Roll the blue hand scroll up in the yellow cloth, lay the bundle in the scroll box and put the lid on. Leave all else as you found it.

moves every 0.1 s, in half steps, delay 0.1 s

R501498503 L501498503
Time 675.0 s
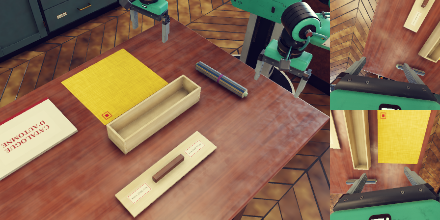C550 R494675476500600500418500557110e473657559 L586675417500600500418500557110e668659437

hold
R506498502500502500500e502492496
R511498500500506500500e502484501
R516498502500510500500e502484501
R523500503500514500500e503484499
R527498503498518499496e502476501
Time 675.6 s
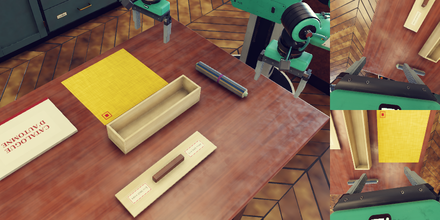C550 R497675476500600500422500563110e473653559 L586675417500600500418500557110e668659437

R531500504500522500500e504474502
R534500501500524500500e505470498
R539502501500524500500e506470496
R542502502500526500496e508468497
R544506503498528499500e510470496
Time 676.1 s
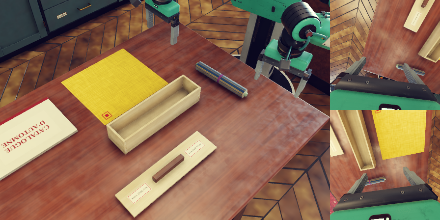C550 R506676476500600500437500577102e474644559 L586675417500600500418500557110e669659437

R543506500498530499500e511468494
R543506500500532500500e513476490
R542508502500530500496e512488487
R544512503500530500500
R542508502498530499500
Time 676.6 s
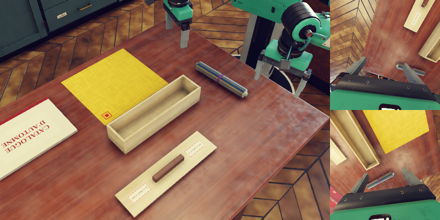C550 R518679476499600500462500592098e477638557 L586675417500600500418500557110e668659437

R542510504498530499500
R542514504501530498496
R542514504501530498500
R540514503500530500500
R540516503500530500500
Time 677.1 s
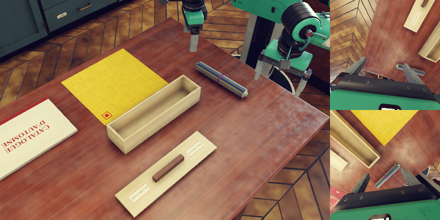C550 R530682476500600500491500600094e480638553 L586675417500600500418500557110e668659437

R540518503498530499497
R540520503498530499500
R539520505500530500500
R539520505500530500500
R537522504500530500496
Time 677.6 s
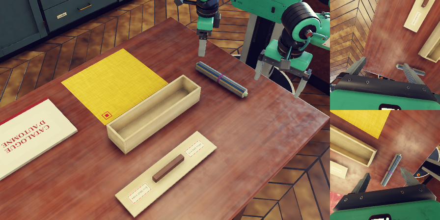C550 R542689476500600500523500597091e483639549 L586675417500600500418500557110e668659437

R538524503500530500500
R538524503500530500500
R535524504498530499500
R534524506498528499494e513502484
R533530505500526500500e514504482
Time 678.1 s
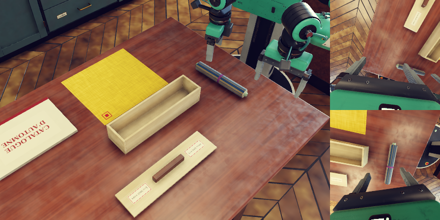C550 R551695477500600500548500588081e487639544 L586675417500600500418500557110e668659437

R531536504500524500497
R526542504500520500500
R524544504498516499500
R520540504498514499500
R516534504500512500497
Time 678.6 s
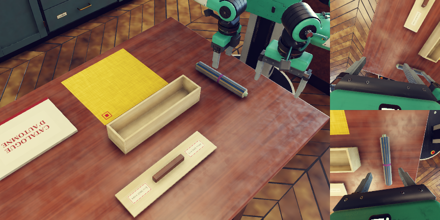C550 R559707477500600500564501577078e490643539 L586675417500600500418500557110e668659437

R511522505500510500500
R507514503
R503506503
R501502503
R499498502500502500500
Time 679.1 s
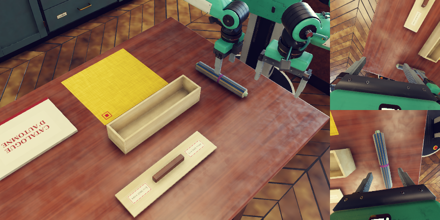C550 R561711477499600500569500573075e491645538 L586675417500600500418500557110e668659437

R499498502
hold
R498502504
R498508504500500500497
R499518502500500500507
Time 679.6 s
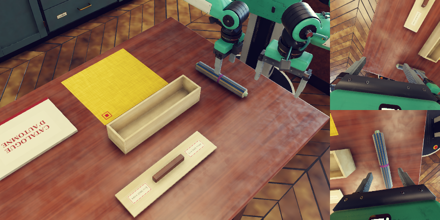C550 R561712477499600500569500572075e491646538 L586675417500600500418500557110e668659437

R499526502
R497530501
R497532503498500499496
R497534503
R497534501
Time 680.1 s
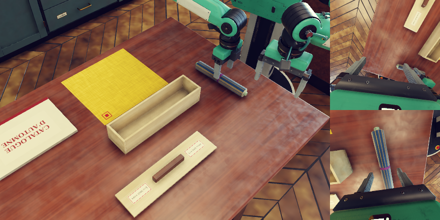C550 R560720477500600500569500572068e490651537 L586675417500600500418500557110e668659437

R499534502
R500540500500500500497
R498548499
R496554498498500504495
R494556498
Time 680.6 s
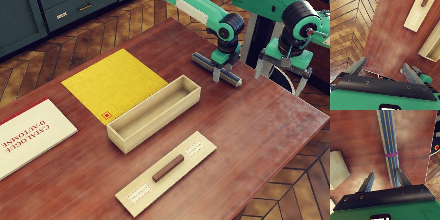C550 R561723478503600502569497572061e490653537 L586675418500600500418500557110e668659437

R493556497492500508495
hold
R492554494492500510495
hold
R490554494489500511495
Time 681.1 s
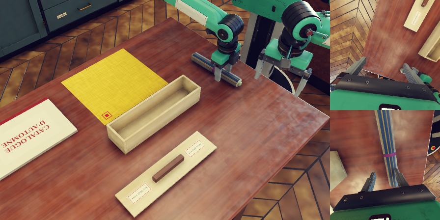C550 R561723478504600504569494572055e490654537 L586675418500600500418500557110e668659437

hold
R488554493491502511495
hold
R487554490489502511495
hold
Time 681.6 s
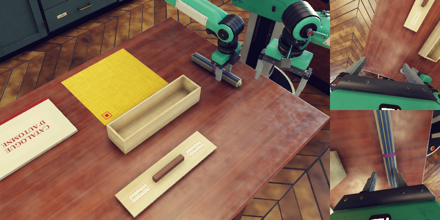C550 R562723479504600504568494573047e490654537 L587675418500600500418500557110e668659437

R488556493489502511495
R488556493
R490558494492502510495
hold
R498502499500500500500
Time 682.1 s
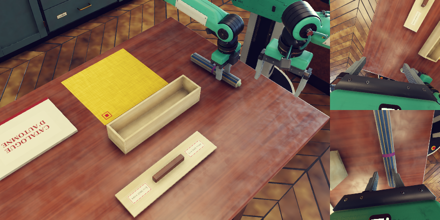C550 R561723478504600504569494572040e490654537 L586675417500600500418500557110e668659437

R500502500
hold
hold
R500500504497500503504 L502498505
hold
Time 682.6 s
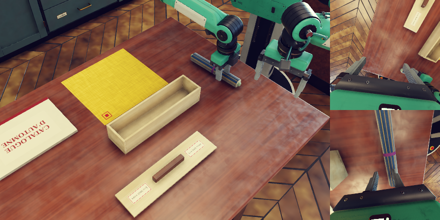C550 R561723478505600505569493572039e490654537 L586675417500600500418500557110e668659437

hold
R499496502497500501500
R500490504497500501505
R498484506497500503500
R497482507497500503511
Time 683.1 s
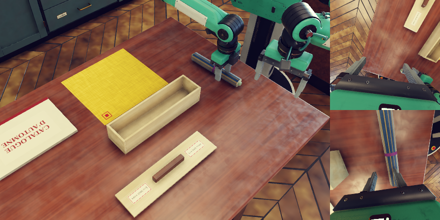C550 R561722478503600504569495573048e490652537 L586675417500600500418500557110e668659437

R495488513497500503500
R494496519497500503511
R492500525
R490502530497502501510
R487504536
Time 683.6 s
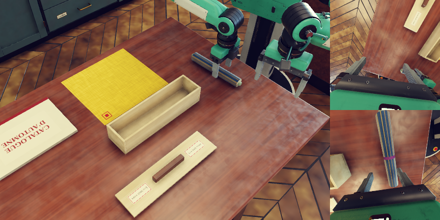C550 R559720482501600501569499572079e487650541 L586675417500600500418500557110e668659437

R486506540499500502505
R488506534
R492504525499500502500
R496502516
hold
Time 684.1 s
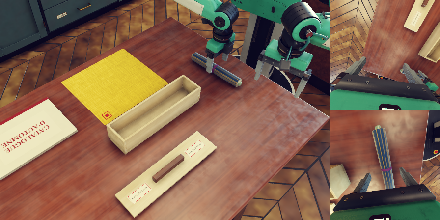C550 R556721490499600499569501572085e483650545 L586675417500600500418500557110e668659437

hold
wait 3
R500498504
hold
hold
hold
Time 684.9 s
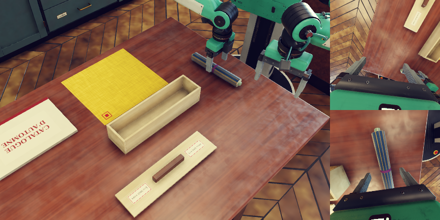C550 R556721491499600500569501572085e483650545 L586675417500600500418500557110e668659437

R499506502
R499514502
R501520503
R501524503
R499526502
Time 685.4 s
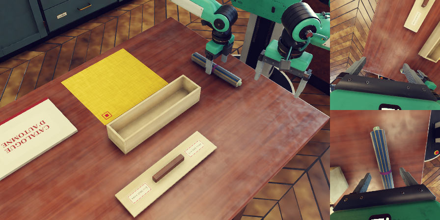C550 R556726491499600500569501572085e483653545 L586675417500600500418500557110e668659437

R499526502
R501520503
R501514503
R498508504
hold
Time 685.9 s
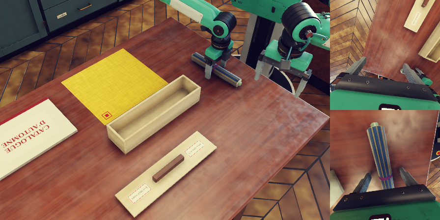C550 R556731491499600500569501572085e483656544 L586675417500600500418500557110e668659437

R499498502
R501498503498500499495
hold
R499498502
R499498502500500500495
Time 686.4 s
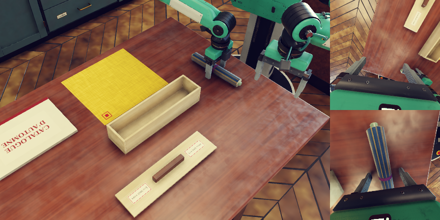C550 R556731491500600499569501572080e483656545 L586675417500600500418500557110e669659437

hold
R499498502500500500495
hold
R499498502500500500495
hold
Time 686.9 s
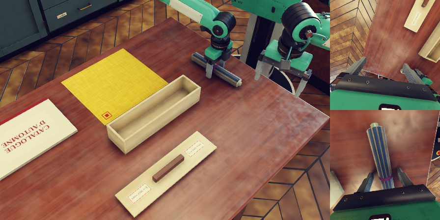C550 R556731491500600499569501572065e483656545 L586675417500600500418500557110e669659437

R501498503500500500495
hold
R499500502500500500495
R499500502
R499498502500500500495
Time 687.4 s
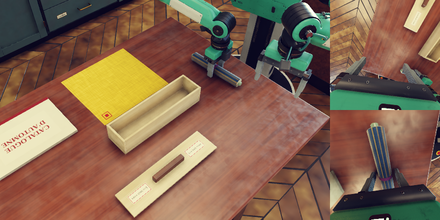C550 R556731491500600500569501572055e483656545 L586675417500600500418500557110e669659437

R501498503
R501498503498500499495
hold
R499498502500500500495
hold
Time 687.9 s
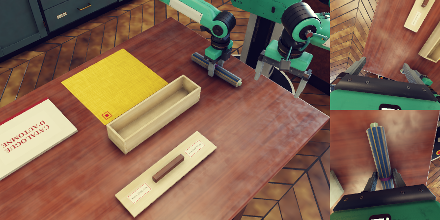C550 R556731491500600499569501572040e483656545 L586675417500600500418500557110e669659437

R500500500499500502495
hold
R499500502500500500495
hold
hold
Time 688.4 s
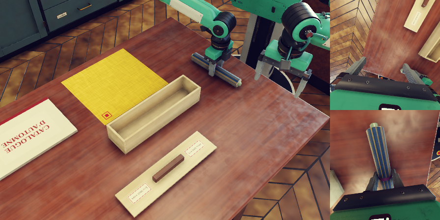C550 R556731491499600499569501572038e483656545 L586675417500600500418500557110e669659437

R498494504
R496488505
R491478505e494484508
R488470508
R482466512
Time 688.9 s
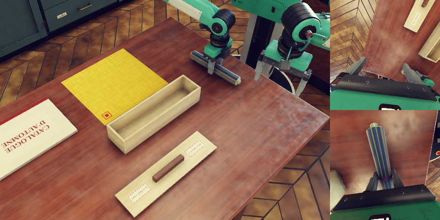C550 R554727492499600499569501572038e482653546 L586675417500600500418500557110e669659437

R472468515
R463476517
R453484520500502500500
R443486524
R435486525
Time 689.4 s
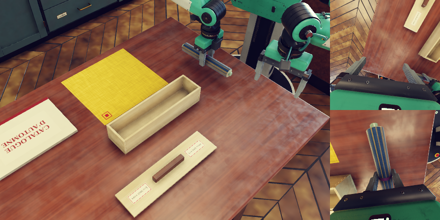C550 R543721496499600499570501572038e474650558 L586675417500600500418500557110e669659437

R430488527500502500500
R427488526e471494564
R425490523
R428490522
R430492517500502500500
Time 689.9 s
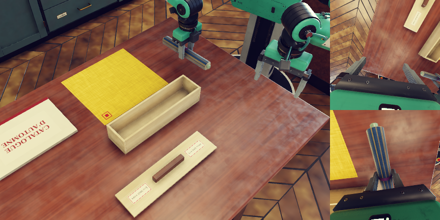C550 R523718503500600499570501571038e466650576 L586675417500600500418500557110e668659437

R433496509
R434498503499502502500
R434498499
R432498491500502500500
R430498486e497500512
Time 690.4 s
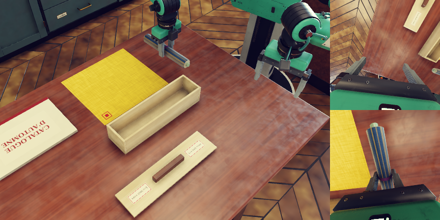C550 R502718502500600499572501570038e463652586 L586675417500600500418500557110e668659437

R430500480
R428500475499502502500
R433502474
R438502472499502502500
R443504470
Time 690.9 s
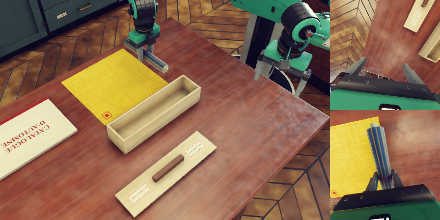C550 R483719495500600499573501569038e463653586 L586675417500600500418500557110e669659437

R447506467
R451512467
R454516466
R461518469
R467516471e510506465
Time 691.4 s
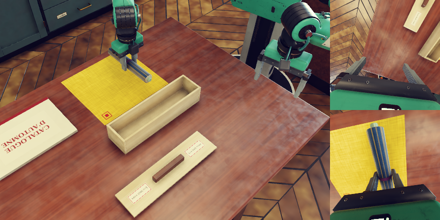C550 R471723486500600499573501569038e464656579 L586675417500600500418500557110e669659437

R474512474
R479510478
R486506486
R492502492
R497500497500500500500
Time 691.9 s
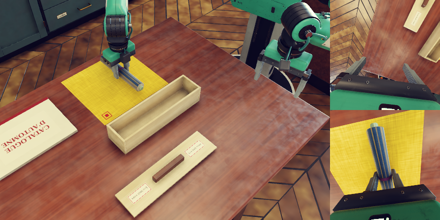C550 R465727480499600499573501569038e466657574 L586675417500600500418500557110e669659437

hold
hold
R501496503
hold
hold
hold
R502496501
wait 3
R501500503
R502502501
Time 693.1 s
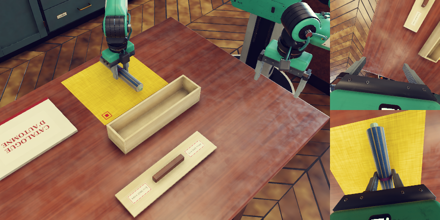C550 R465727480499600499573501569038e466657573 L586675417500600500418500557110e669659437

R502504501
R502506501
R501508503
R501508503
R502506501
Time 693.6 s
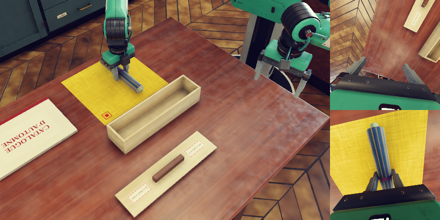C550 R465729480499600499573501569038e466658573 L586675417500600500418500557110e669659437

R502504501500500500522
hold
hold
hold
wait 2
L498498504500502500500
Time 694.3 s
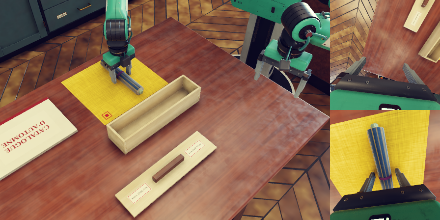C550 R465730480499600499573501569060e466659573 L586675417500600500418500557110e669659437

R502494501 L496498505500504500500e496488500
R501488503 L491500507500506500500e496482500
R501482503 L487500512500510500495e491484501
R499480502 L479502515500514500500e487482501
R499478502 L474502515500518500497e484478502
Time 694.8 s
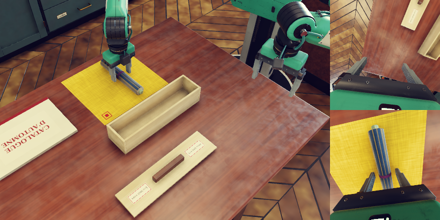C550 R465727480499600499573501569060e466657573 L583676419500600500423500564105e667655437

R500474500 L470502520500520500500e484474502
R501474503 L467504523500522500496e480474502
R501474503 L463506526499526502500e471474503
R501478503 L460510529499528502496e468480504
R500480504 L455510529500528500500e464488503
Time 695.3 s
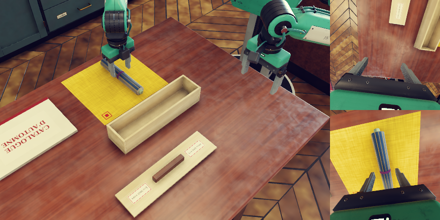C550 R465721480499600499573501569060e466655574 L573678425500600500440500580094e662648438

R501480509500500500503 L455512531500528500495
R501484520 L454516533500530500500
R500486530500500500495 L451516534500532500496
R501486539 L451514534499530502500
R505488545 L451516534499530502495
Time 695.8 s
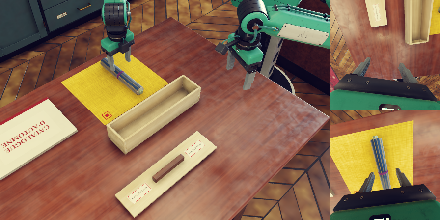C550 R465717487499600499573501569058e464652580 L559682434500600500465500594085e650648438

R504488547500500500496 L454518533500532500500
R502492546 L453518535500530500496e450504510
R502496546 L451520536500530500500e450504512
R503500545500500500496 L449520535500530500496
R502502542 L451520536500530500500
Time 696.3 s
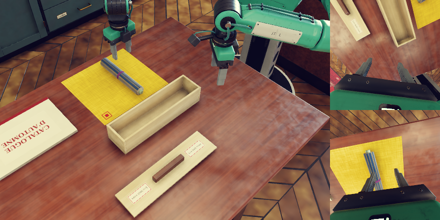C550 R465715499499600499573502569050e462652593 L545688443501600500494500600072e636650441

R500508541 L452522537501530503496
R500510541 L450522538501530503500
R501514539500500500497 L447522539500530500496
R501516533500500500507 L443524544500528500500e440506525
R502518527 L442526547499528502496
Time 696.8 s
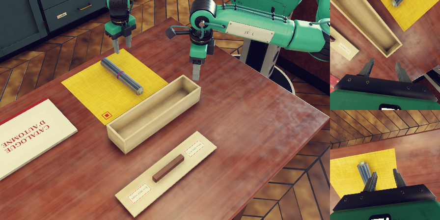C550 R465719510499600498573502569047e460654603 L529695454501600501523499597064e621653446

R503516519 L438526550499528502500
R502516510 L436530549499526502496
R502516505 L436532549499526502500
R502516505500500500503 L439534548500528500497
R503514503e500500494 L445536544500528500500
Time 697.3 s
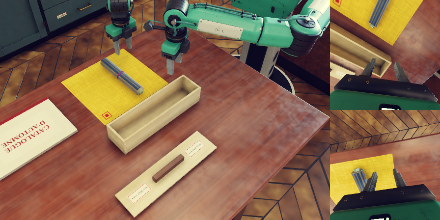C550 R465725513499600499573501569050e460657606 L511704467501600500548499588053e603658456

R501512503500500500496 L453538541499526502496e449514540
R502508501 L461540536499526502500
R502508501 L469540528499524502500
R503506499 L476542521499520502500
R503502499 L486542514499516502500
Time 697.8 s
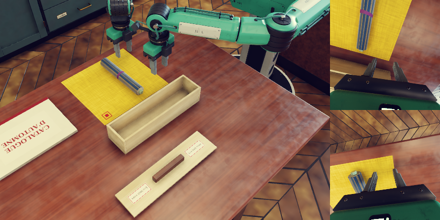C550 R465728513500600499573501569046e460657605 L500717477500600500568500573049e593663465

L491542511500510500500
R504498502 L492540510500508500503
L495536507499506502500
L499530502499504502494
L502520501
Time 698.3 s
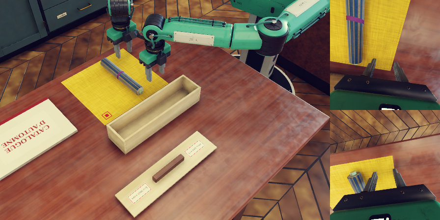C550 R465728513500600499573501569046e460657606 L498727478500600500573500569046e591669467

L502512501500502500500
hold
hold
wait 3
R503498499 L504496502
hold
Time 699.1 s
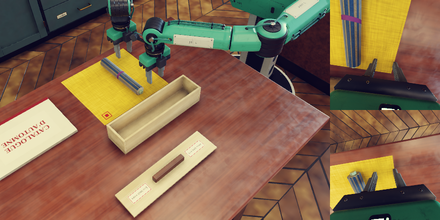C550 R465728513500600499573501569046e460657605 L498728478500600500573500568046e590670467

L504496500
hold
hold
L502500501
R503500499 L502502501
R503504499 L502504501
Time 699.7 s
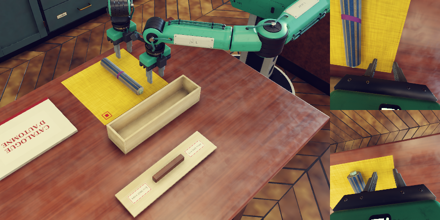C550 R465728513500600499573501569046e460657605 L498729478500600500573500568046e591671467

R502506501 L502506501
R500508500 L501506498
R500508500 L501506498e495500507
R503506499503500499500 L500508500
R503506499 L502508501
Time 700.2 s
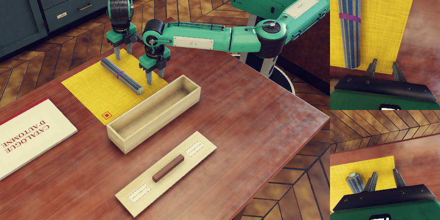C550 R465731513500600499573501569046e460657604 L497730478500600500573500568046e590671468

R503506499 L503506499
R500502500 L503502499
R500504500
hold
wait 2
R502504501500500500495 L502504501500500500495
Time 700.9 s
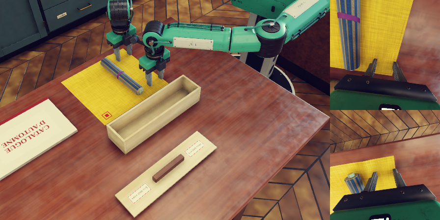C550 R465731512500600500573500569046e460658603 L497731478500600500573500568046e590671468

hold
hold
hold
R502504501500500500496 L503504499500500500496
hold
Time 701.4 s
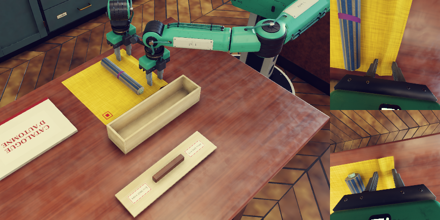C550 R465731512500600500573500569037e460658603 L497731478500600500573500568037e590671468

R502504501500500500495 L503504499500500500495
hold
R502504501500500500496 L502504501500498500496
hold
hold
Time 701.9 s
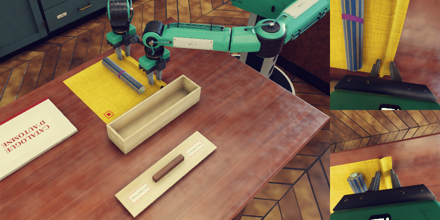C550 R465731512500600500573500569029e460658603 L497731478500600500573500569029e590671468

R502504501500500500495 L503504499500500500495
hold
R504504502500500500496 L504504500500500500496
hold
hold
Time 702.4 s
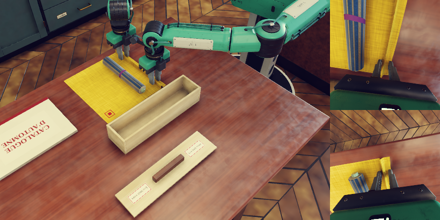C550 R465731512500600500573500569020e460658603 L497731478500600500573500568020e590671468

hold
R502504501500500500496 L502504501500500500496
hold
hold
hold
